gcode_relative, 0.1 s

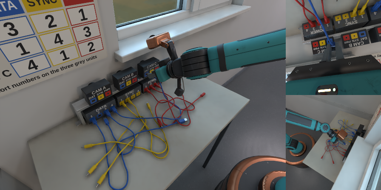R 622 424 142, 77 29 -57, -34 94 1, 14. Camera 131 655 506, 70 -26 -66, -37 -93 -3

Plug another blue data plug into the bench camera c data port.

G91 G1 X0.5 Y-1.4 Z0.2 A0.0 B0.0 C0.0 S0.0
